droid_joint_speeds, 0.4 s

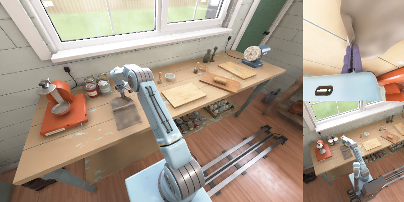R joints 0 57 12 62 -31 73 -54, 718 62 922, -1 0 -100, -71 70 1, 2. Torso joints 535. Base. Camera 14 150 1526, 64 -31 -70, -43 -90 0

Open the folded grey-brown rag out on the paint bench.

[0.08, 0.28, -0.01, -0.52, -0.11, 0.30, -0.44, 1.00, 0.000, 0.000, 0.000, 0.000]
